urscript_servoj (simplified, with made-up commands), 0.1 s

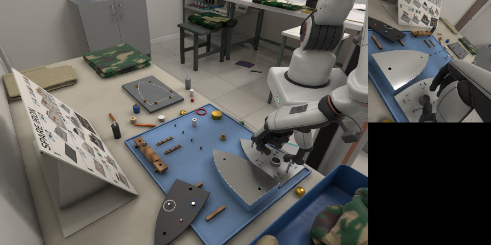R joints -81 20 121 -61 71 116, 255 401 42, 0 0 -100, 89 -45 0, 18, tips 24 39 154, 24 95 157, 9 62 105, -14 57 94, -31 56 85. Torso joints 466. Base. Camera 475 902 551, 7 -79 -61, -100 -8 -2
servoj([-1.4223, 0.3433, 2.1127, -1.0633, 1.2348, 2.0315])
rq_move(222)
set_thumb([0.024, 0.039, 0.154])
set_index([0.024, 0.095, 0.157])
set_middle([0.009, 0.062, 0.105])
set_ring([-0.014, 0.057, 0.094])
set_little([-0.031, 0.056, 0.085])
set_torso([0.466])
set_base([0.000, 0.000, 0.0000])

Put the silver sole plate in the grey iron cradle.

servoj([-1.4220, 0.3541, 2.1152, -1.0644, 1.2209, 2.0470])
set_middle([0.009, 0.062, 0.106])
set_little([-0.030, 0.056, 0.085])
